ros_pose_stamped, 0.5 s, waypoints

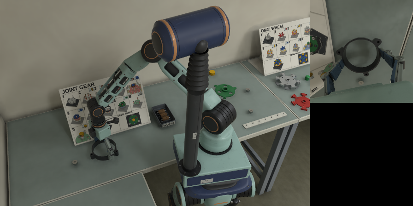R 226 481 45, 1 1 -100, -87 -49 -1, 119. Base. Camera -778 364 1224, 73 -10 -67, -16 -99 -2
pose: {position: {x: 0.2263, y: 0.4811, z: 0.0453}, orientation: {x: -0.864, y: 0.503, z: -0.002, w: 0.007}}
gripper: {position: 0.1194}
base: {forward: 0.0000, left: 0.0000, turn_left: 0.000}

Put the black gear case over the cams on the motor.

pose: {position: {x: 0.2418, y: 0.4154, z: 0.0990}, orientation: {x: -0.806, y: 0.592, z: 0.000, w: 0.006}}
gripper: {position: 0.1076}
base: {forward: 0.0000, left: -0.0003, turn_left: 0.000}
